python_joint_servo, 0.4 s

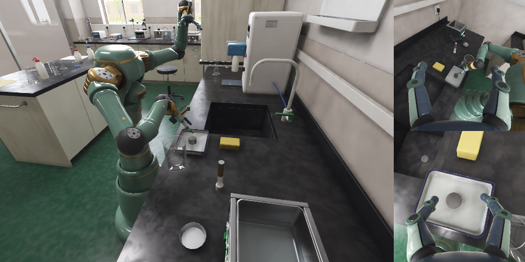R joints 61 45 -81 139 25 -85 162, 348 -57 920, 62 19 -76, 30 -95 1, 57, tips 0 -34 97, 0 34 97. L joints 87 61 -20 109 -56 85 -86, 314 162 1302, 32 -85 -42, -91 -40 12, 83, tips 0 50 96, 0 -49 97. Torso joints 380. Camera 504 -771 1378, -15 82 -55, 99 17 -1
right.servo_j([1.056, 0.785, -1.407, 2.428, 0.431, -1.488, 2.819])
right.gripper.move(0.057)
right.move_thumb(0.000, -0.034, 0.097)
right.move_index(0.000, 0.034, 0.097)
left.servo_j([1.524, 1.060, -0.355, 1.909, -0.971, 1.478, -1.495])
left.gripper.move(0.083)
left.move_thumb(0.000, 0.050, 0.096)
left.move_index(0.000, -0.049, 0.097)
torso.move(0.380)

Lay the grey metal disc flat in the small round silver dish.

right.servo_j([0.908, 0.704, -1.339, 2.381, 0.394, -1.545, 2.768])
left.servo_j([1.523, 1.060, -0.355, 1.909, -0.971, 1.478, -1.495])
